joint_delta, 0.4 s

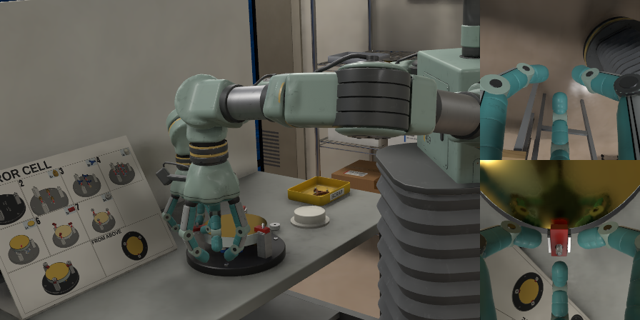R joints 84 25 -89 73 -128 105 118, 595 -161 79, 0 0 -100, 23 97 0, 39, tips 0 -29 133, 24 14 132, -22 13 132. L joints 112 42 -112 92 -104 100 -75, 534 264 210, 0 0 -100, 0 -100 0, 29, tips 0 23 146, 20 -11 147, -19 -11 147. Torso joints 430. Base. Camera 491 1294 647, 0 -96 -27, -100 2 -6

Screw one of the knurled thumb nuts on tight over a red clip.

R512502497504506508483497t500503500i499499500m500500500 L500500500500500500500501t500500500i500500500m500500500 B500500500
